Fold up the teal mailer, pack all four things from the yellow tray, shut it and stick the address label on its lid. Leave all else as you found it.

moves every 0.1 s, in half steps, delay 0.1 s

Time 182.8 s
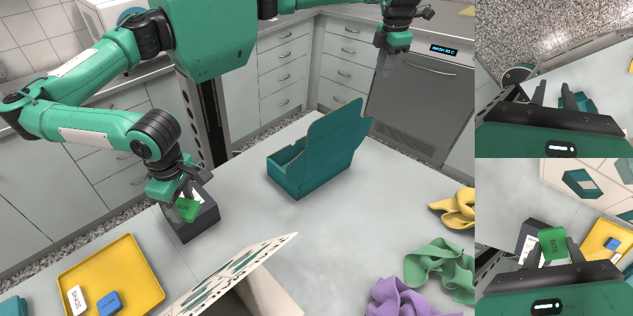C543 R459624345500600500469500405051e374576383 L601604443500600500506500400032e620565533

R573494575502466500500
R572496573502466500500
R572500570500466500500
R574502567500466500500
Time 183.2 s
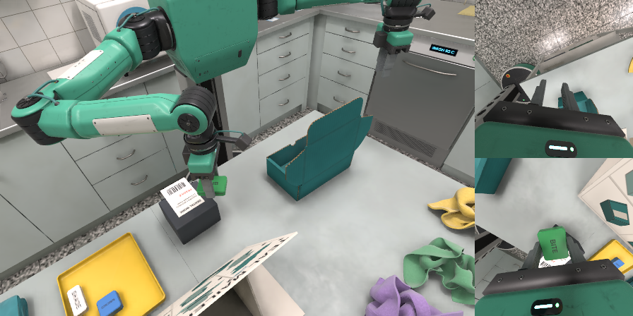C543 R475623360499600500495500400051e383577380 L601604443500600500506500400032e620565533

R575502567500464500500e570504483
R579502566500464500500e576500484
R581504564500466498500
R578502560502468498500
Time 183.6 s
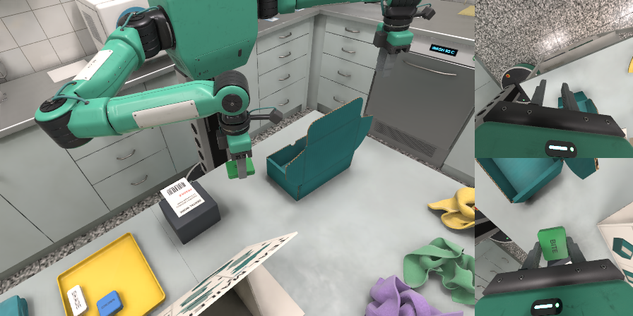C543 R493624374499600500521500402051e398578376 L601604443500600500506500400032e620564533

R578500556502470500500
R580502554500476500500
R583508554500478500500
R583514550500480498500
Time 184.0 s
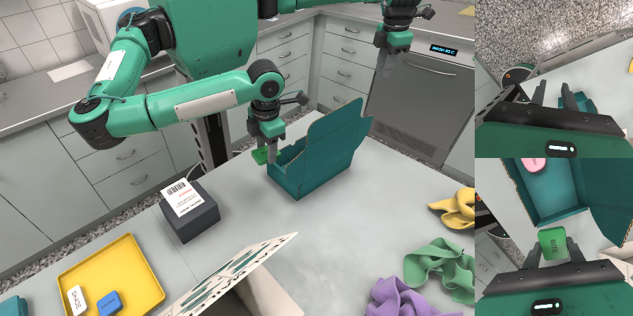C543 R510625386499600500541500409051e416579374 L601604443500600500506500400032e620565533

R580524544500480498500
R566546534500482498500
R550570522500486500500
R528586510
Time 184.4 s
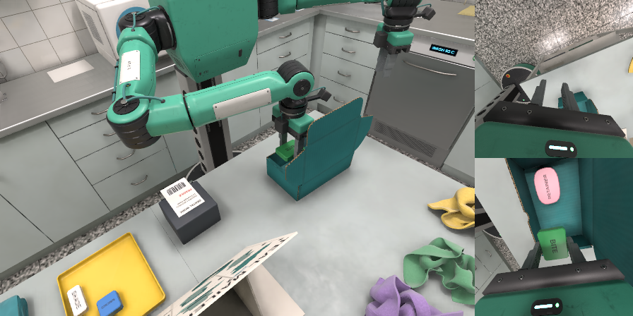C543 R527633394499600500553501416051e434583376 L601604444500600500506500400032e620565533

R511588502500498498500
R500576500
R496556501
R496534501
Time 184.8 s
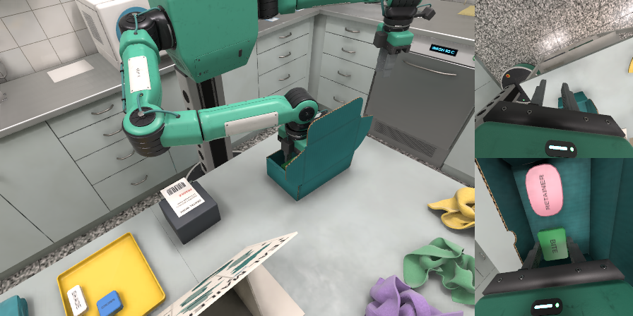C543 R530651395499600500555501417051e438591379 L601604443500600500506500400032e620565533

R498520500
R498508500
hold
hold
R496500503500500500514
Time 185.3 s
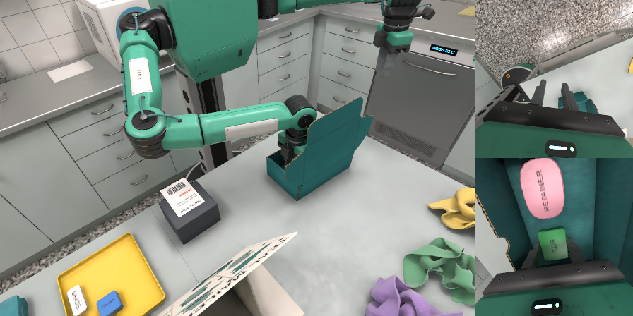C543 R530655395500600500555500417051e438594380 L601604444500600500506500400032e620565533

R496500503500500500509
hold
R496494501
R496476501
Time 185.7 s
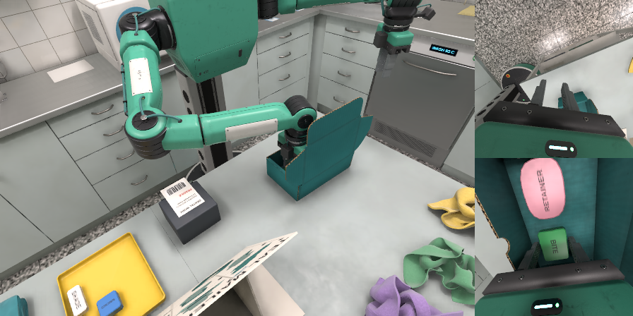C543 R530655395499600500555500417060e438594380 L601604443500600500506500400032e620565533

R494452501
R494426501
R491408497
R481404493
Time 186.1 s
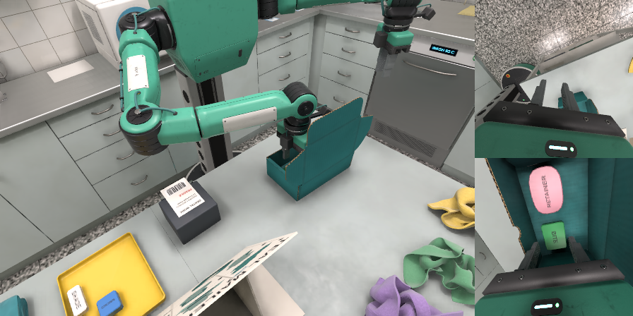C543 R529643395500600500555500417060e438590378 L601604443500600500506500400032e620565533

R472412488
R476446490
R489482496
hold
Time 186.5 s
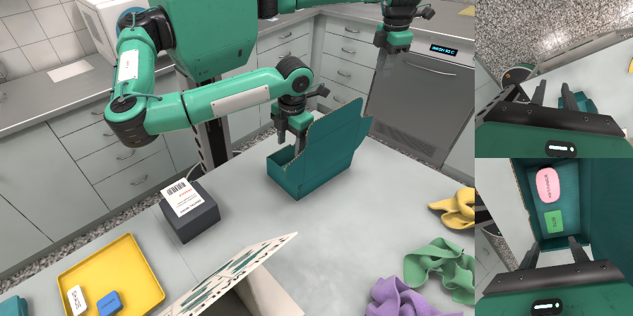C543 R525628393500600500555500417060e434581376 L601604444500600500506500400032e620565533

hold
R498498502
hold
R496498501
R494500501
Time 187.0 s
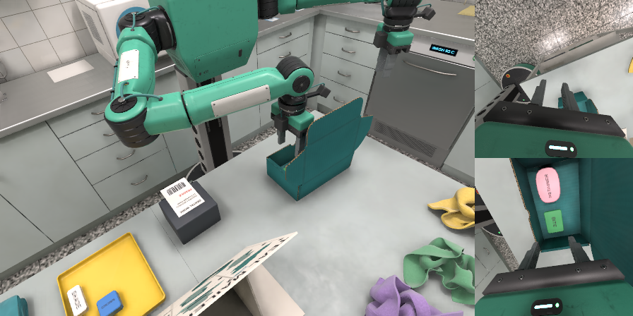C543 R525628393499600500555500417060e434581376 L601604443500600500506500400032e620565533

hold
hold
hold
R460486480498500502500
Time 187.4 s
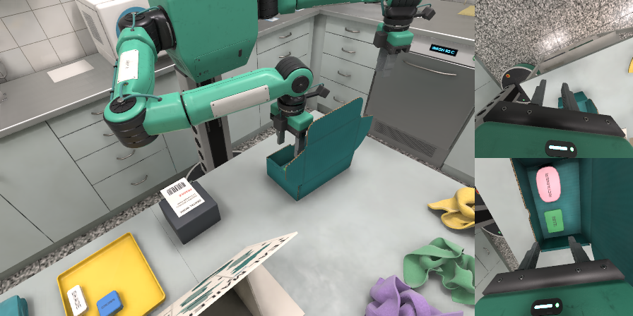C543 R525629393499600500555500417060e434581376 L601604443500600500506500400032e620565533

R424476457497500505500
R409478448497498505500
R409486448497498505500
R411490447497500505500
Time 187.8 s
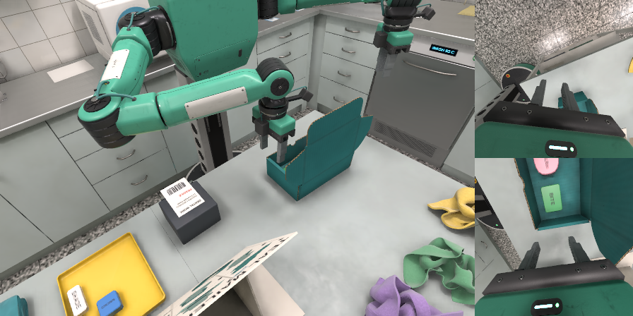C543 R510625384497600498556500417060e422579374 L601604443500600500506500400032e620565533

R413492447497500505500
R414494445497498505500
R414494443495498507500
R413494439495500507500
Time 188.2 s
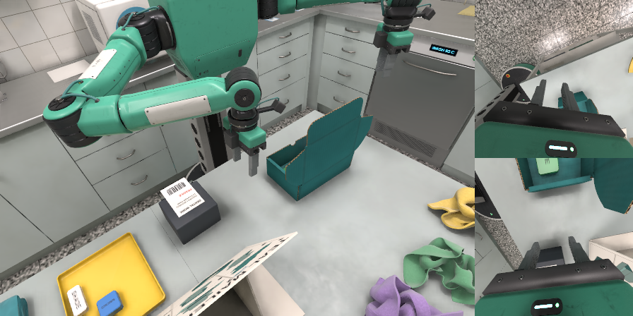C543 R491624373494600495557500418060e403577375 L601604443500600500506500400032e620565533

R415494437497500505500e433484513
R419496438497500505500
R421496438497498505500
R423498435497498507500
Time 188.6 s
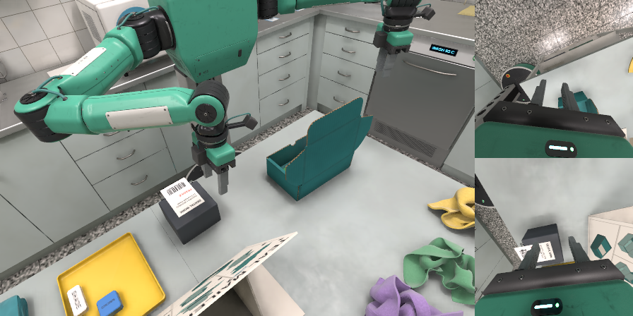C543 R473623359490599493557500418060e388574378 L601604443500600500506500400032e620565533

R423498433495500507500
R425496435495500505500
R425494437495500505500
R425498437495498505500
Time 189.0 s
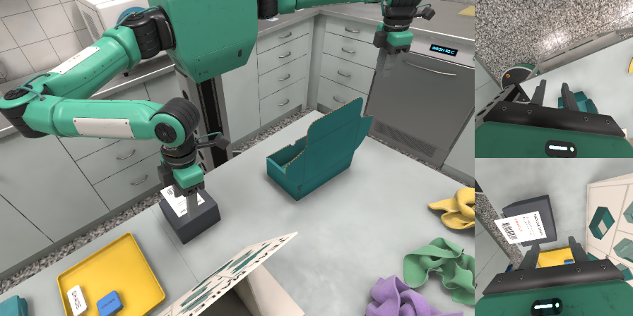C543 R456623344486598490558500418060e377573382 L601604443500600500506500400032e620565533

R423504435497498505500
R423508433497498505500
R424510431497498505500
R428516432495500505500
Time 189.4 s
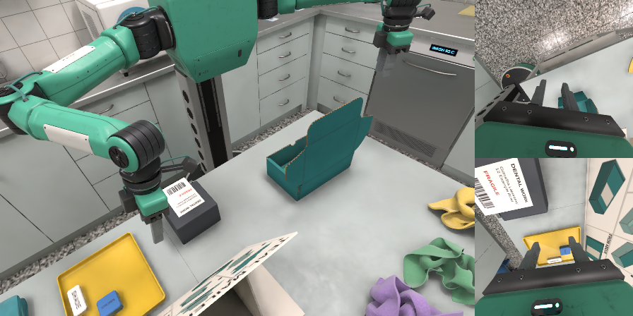C543 R440624330483598487559500419060e370573385 L601604443500600500506500400032e620565533

R432522432495500505500
R434526431495498505500
R437532433497498505500e506502497
R442546440497498505500
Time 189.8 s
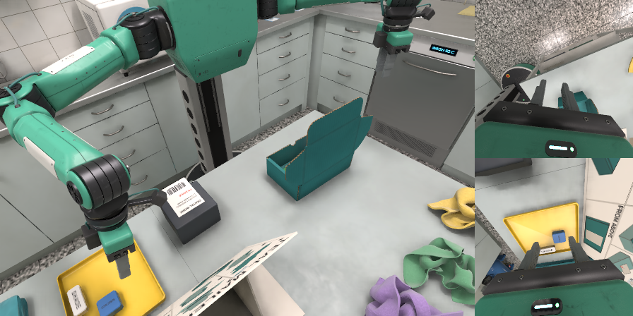C543 R424630314479597485559500420060e367574387 L601604443500600500506500400032e620565533

R449558449
R462556468
R477544481
R491524493
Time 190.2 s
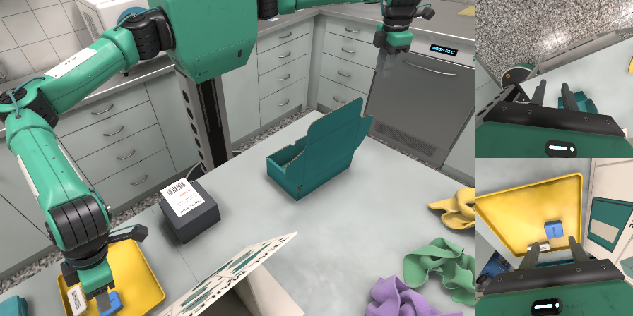C543 R414642304478596484560500420060e369576386 L601604443500600500506500400032e620565533

hold
hold
hold
hold
hold
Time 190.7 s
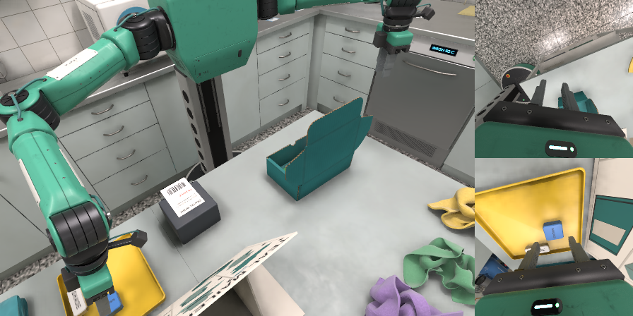C543 R414644304478596484560500420060e369577386 L601604443500600500506500400032e620565533

R502498502
hold
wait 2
R501504504
R501510504500500500503
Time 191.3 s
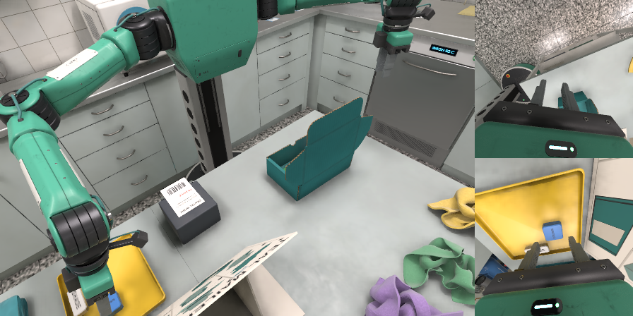C543 R414644303478596484560500420060e369577386 L601604443500600500506500400032e620565533

R502520502
R502526502498500500494
R503530504
R505528503500500500496
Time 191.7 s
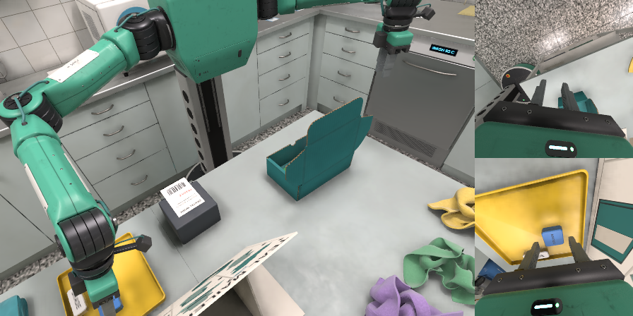C543 R414649304478596483560500420057e370579386 L601604443500600500506500400032e620565533

R502522502
R502514502
R500506502
hold
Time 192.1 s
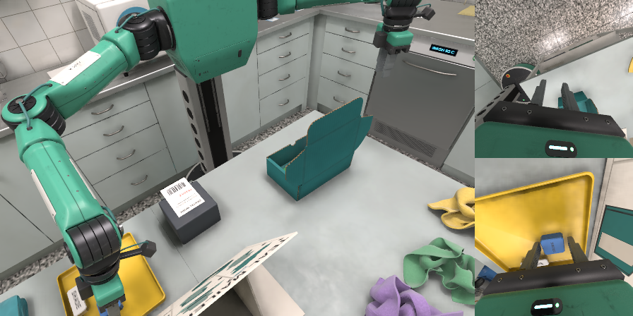C543 R415654303478596484560500420056e371581385 L601604443500600500506500400032e620565533

hold
R499498504500500500489
hold
R500498502
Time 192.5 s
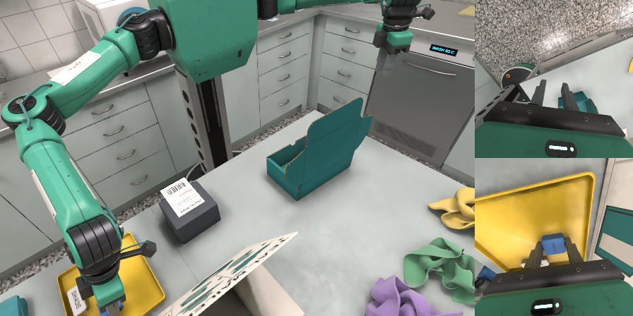C543 R415654304478596484560500420045e371581385 L601604443500600500506500400032e620565533

hold
R500496502500500500491
hold
hold
hold
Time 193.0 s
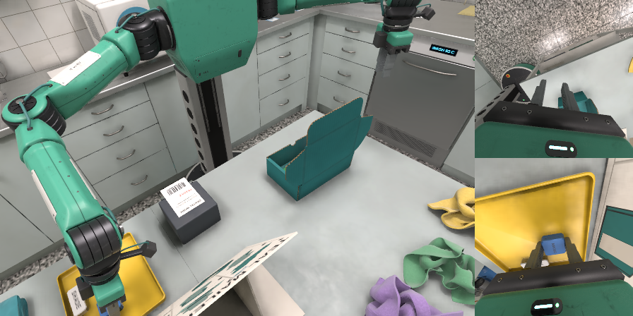C543 R415654304478596484560500420043e371581385 L601604443500600500506500400032e620565533

hold
R500498502498500500504
hold
R500498502500500500500
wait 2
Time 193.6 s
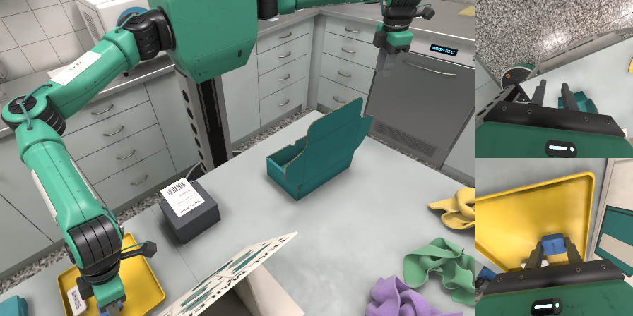C543 R415654303478596483560500420043e371581385 L601604443500600500506500400032e620565533

hold
R499496504
hold
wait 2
R500476502
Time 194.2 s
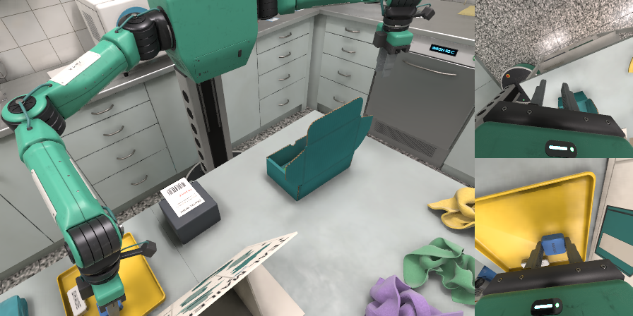C543 R415654304478596483560500420043e371581385 L601604443500600500506500400032e620565533

R503452504
R508428511500494500500
R518416521500490500500
R532416535500486500500
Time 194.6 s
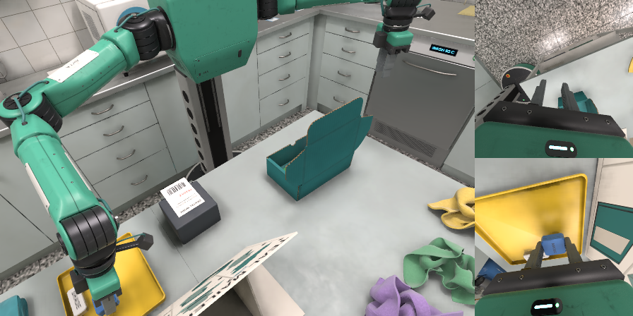C543 R416645304478596483561500421043e369578386 L601604443500600500506500400032e620565533

R546426547500482500500
R557444556500478500500
R563460563502474500500
R566470569502472500500e504488497
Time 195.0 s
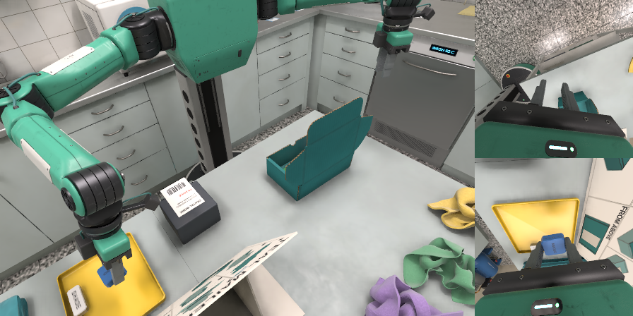C543 R425630313481596479571499430043e366574387 L601604443500600500506500400032e620565533

R568478572500470500500
R571482574500470500500
R572484572502470500500
R576486569502470500500
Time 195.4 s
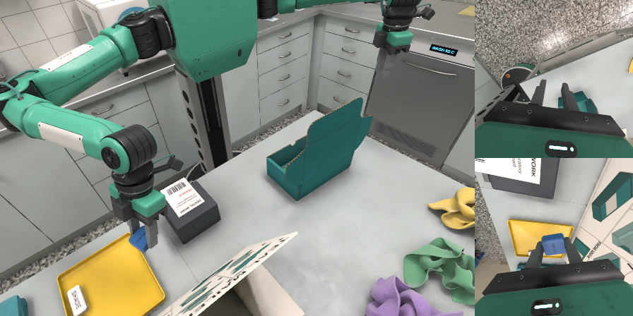C543 R440625328486596476585499447043e366572387 L601604443500600500506500400032e620565533

R576490569500470500500
R575492567500472500500
R575492565500472500500e543496479
R581496564502468500500e549496478
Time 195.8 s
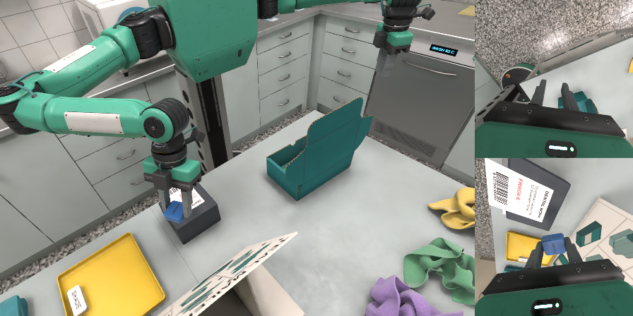C543 R456623343491596473595500467043e372572384 L601604443500600500506500400032e620565533

R583500562502466500500e557500477
R582502560500468500500
R582502560500468500500
R584498557500466498500
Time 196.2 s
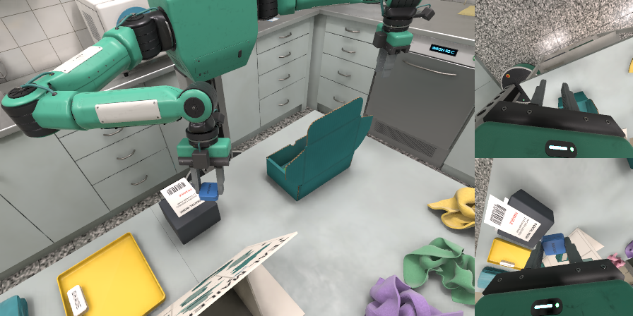C543 R474623356497596472600500491043e383572379 L601604443500600500506500400032e620566533

R584500557500466498500
R584502555500466500500
R584504557500466500500
R582504558500468500500
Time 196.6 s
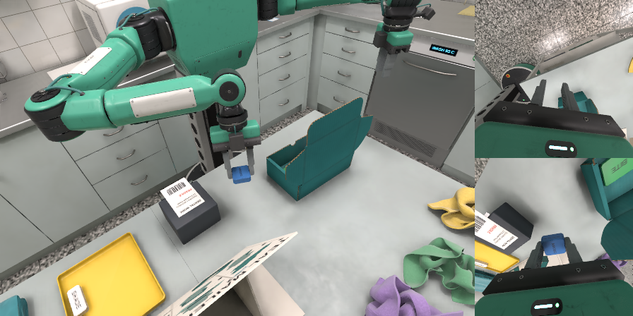C543 R493623368504596472599500517043e398573375 L601604443500600500506500400032e620565533

R580504558502470500500
R582506556502476498500
R585510551500480498500
R586516543500480500500
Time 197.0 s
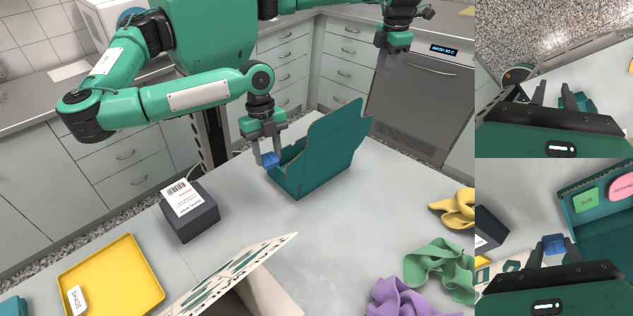C543 R512625380510596475593500538043e415574374 L601604443500600500506500400032e620565533

R584526533500478500500
R574542519500480498500
R559560505500484498500
R538578494500490498500
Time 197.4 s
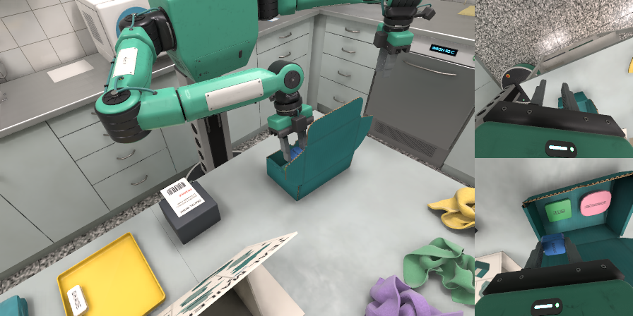C543 R530631387514596477586500552043e432578375 L601604443500600500506500400032e620565533

R518588489
R506574489
R501556494
R499536496
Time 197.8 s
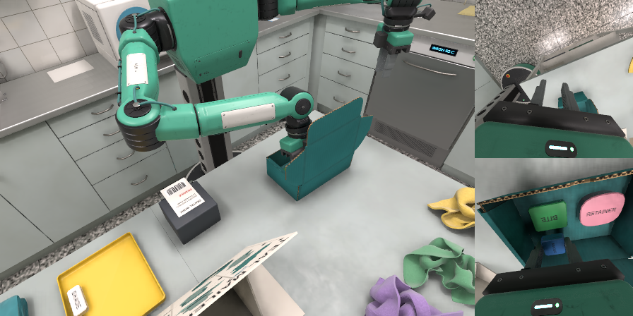C543 R536648385515596477583500555043e437586377 L601604443500600500506500400032e620565533

R498524498
R496510501
hold
hold
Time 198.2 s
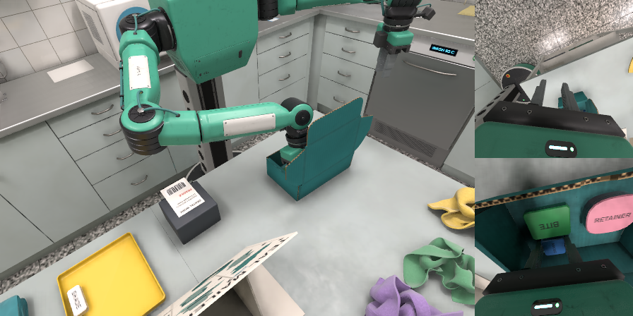C543 R537654385515596477583500555043e438589378 L601604443500600500506500400032e620565533

R498498500
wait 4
R496498501
R494498499
hold
hold
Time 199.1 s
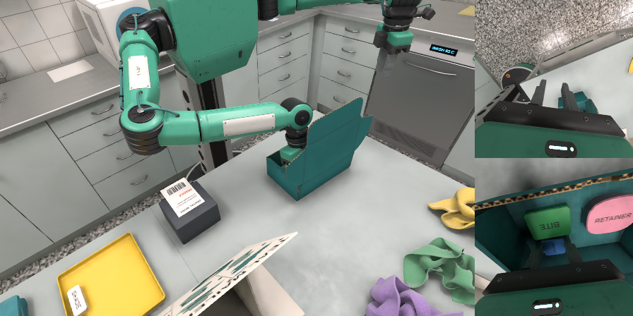C543 R536654384515596477583500555043e437589378 L601604443500600500506500400032e620565533

hold
R498498500500500500514
R498498500500500500509
hold
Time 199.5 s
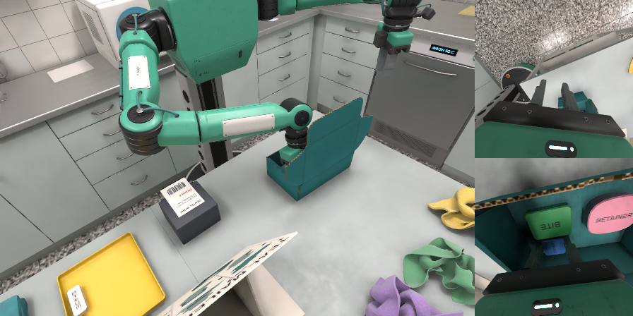C543 R536654384515596477583500555052e437589378 L601604443500600500506500400032e620565533

hold
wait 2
R496488503
R496468503
R493440505
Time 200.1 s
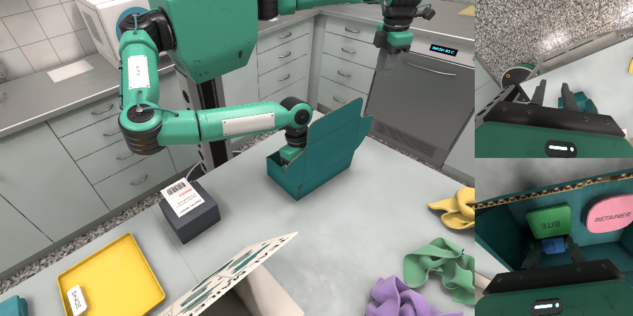C543 R536653384515596477583500555052e437589378 L601604443500600500506500400032e620565533

R487416510500502500500
R474408512500506500504
R455412511500510500500
R457436509500508500500
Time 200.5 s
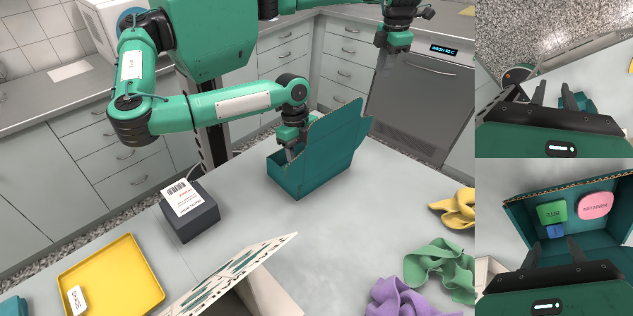C543 R532636386515596477585500553056e435581376 L601604444500600500506500400032e620565533

R474468504500504500500
hold
hold
hold
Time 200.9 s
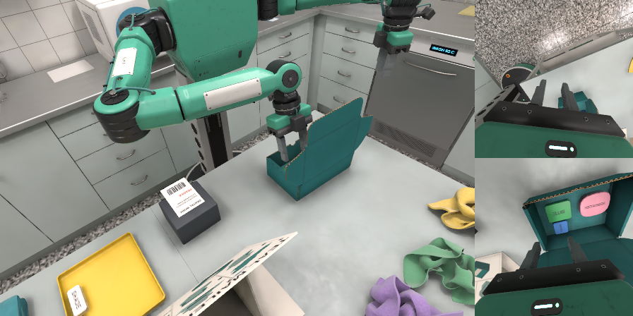C543 R528629387514596476586500550056e430577375 L601604443500600500506500400032e620565533

hold
hold
R460486488500510500503
R421476472500520500507
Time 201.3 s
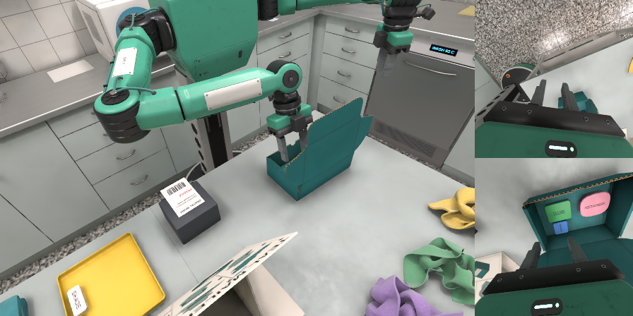C543 R527629387514596476587500550056e431577375 L601604443500600500506500400032e620565533

R401476463500524500500
R400482459500522500503
R404488457500524500500
R408492454500526500503
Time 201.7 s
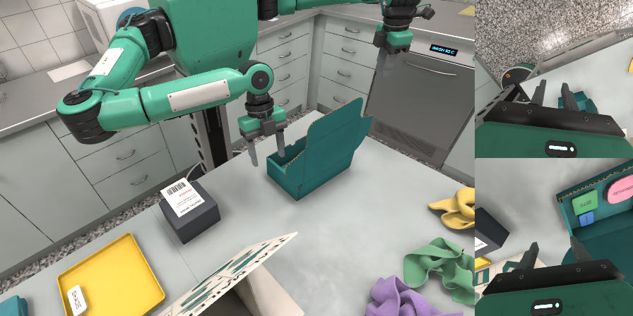C543 R507625379510596474594500534066e413575374 L601604443500600500506500400032e620565533

R407496452500528500500
R405498450500530500503
R405496450500532502500e422490517
R407494450500532502500
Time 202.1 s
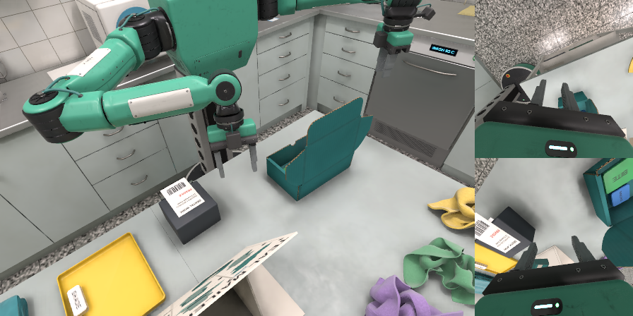C543 R487624368504596473599499513072e393574376 L601604443500600500506500400032e620565533

R411492451500532500500
R411494451500532500505
R411496449500530500500
R409496448500532500503
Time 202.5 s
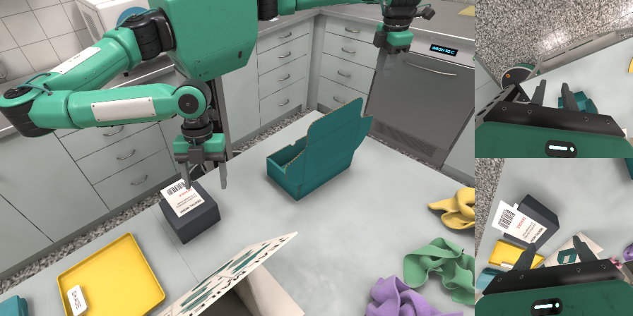C543 R467623357498596473599499489077e377573382 L601604443500600500506500400032e620566533

R411496447500532502500
R415496447498530502500e457492523
R414498445498528500500e457492525
R412500443500528500500e459496525
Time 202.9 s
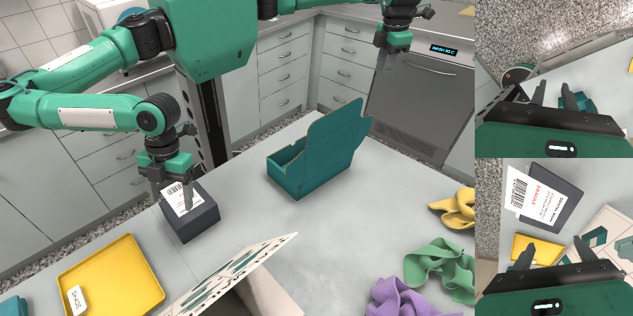C543 R448623345491596474594500466080e365572388 L601604443500600500506500400032e620565533

R414506443500526500500e471500519
R418508440498524500503e478500516
R418506440498524500500
R418506440500526500500
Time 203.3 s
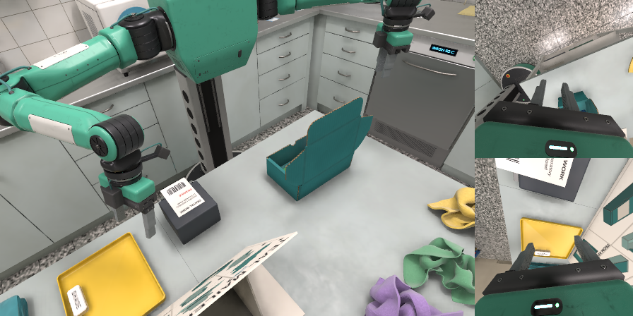C543 R429624332486596476586500449083e357571393 L601604443500600500506500400032e620565533

R418514442500528502500
R420520442498528502503
R422524442498526500500
R422528444498526500500
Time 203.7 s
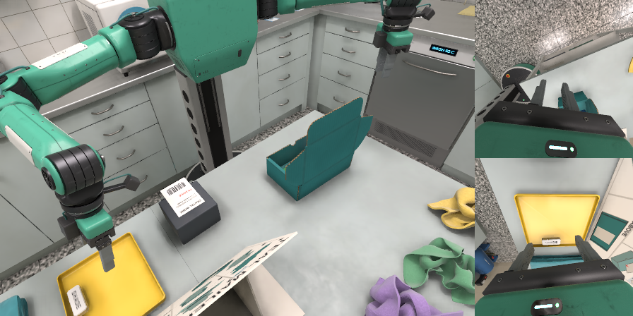C543 R411629319481596480573500432086e355572395 L601604443500600500506500400032e620565533

R433544450498522500500
R447560460500514500500
R463558471500510500500
R475544482498506500500
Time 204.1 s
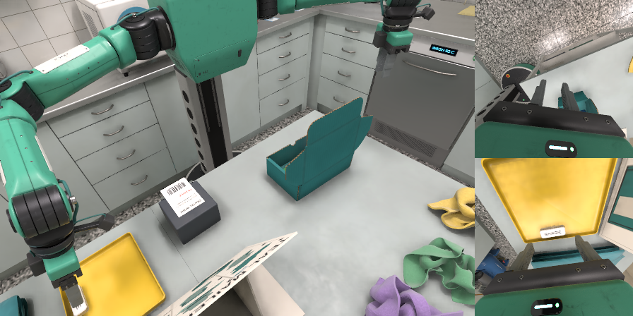C543 R397639308479596483563500422086e356574394 L601604443500600500506500400032e620565533

R489522494498502500500
hold
hold
hold
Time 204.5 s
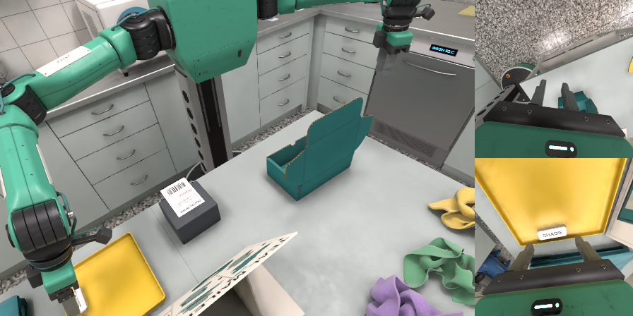C543 R395644306478596483561500421086e357576393 L601604443500600500506500400032e620565533

hold
hold
R502496502
R505496503
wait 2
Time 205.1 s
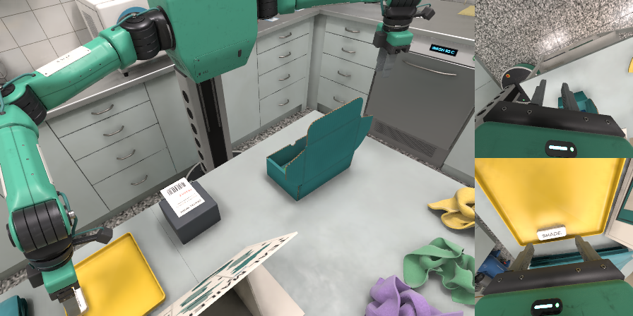C543 R395644306478596483561500421086e357576393 L601604443500600500506500400032e620565533

hold
R498504502
R496512503500500500503
R498520502
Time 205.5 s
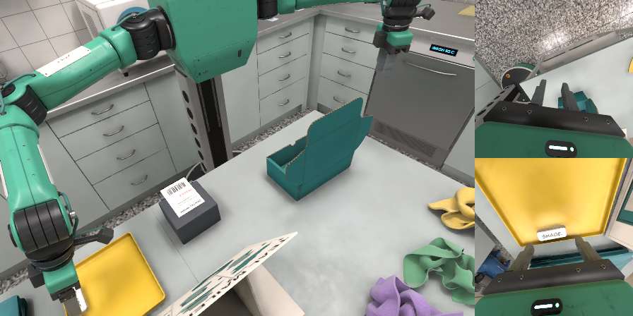C543 R395645306478596483561500421087e357576393 L601604443500600500506500400032e620565533

R498526502500498500494
R498530502
R497528505498498500493
R499522504e505500495
